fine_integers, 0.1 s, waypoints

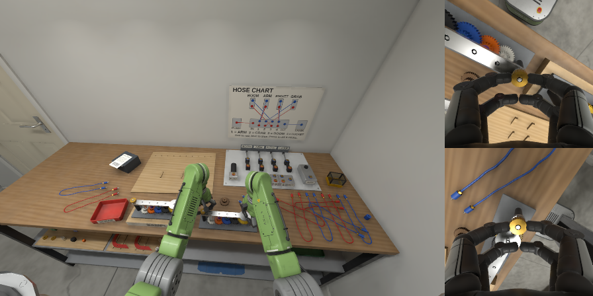R 471 -114 83, 0 0 -100, -90 -43 0, 19, tips 18 -18 130, 18 17 130, -18 8 127, -18 -9 127. L 505 112 83, 0 0 -100, -43 90 0, 19, tips 18 18 131, 18 -17 131, -18 -8 127, -18 8 127. Base. Camera 118 2 780, 77 3 -63, 3 -100 0
47109,-11431,8296,26544,-16787,-40,1930,1800,-1833,13031,1842,1697,13049,-1842,847,12719,-1842,-876,12719,50523,11207,8312,6940,-30615,-48,1917,1829,1818,13072,1842,-1699,13054,-1842,-812,12683,-1842,794,12657,0,0,0

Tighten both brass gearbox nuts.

48163,-11210,8278,21519,-22912,7,482,1808,-1371,12791,1842,928,12736,-1842,876,12712,-1842,-904,12711,50754,10371,8307,-943,-31468,-21,465,1829,1372,12874,1842,-1044,12804,-1842,-1062,12833,-1842,994,12807,10,10,4
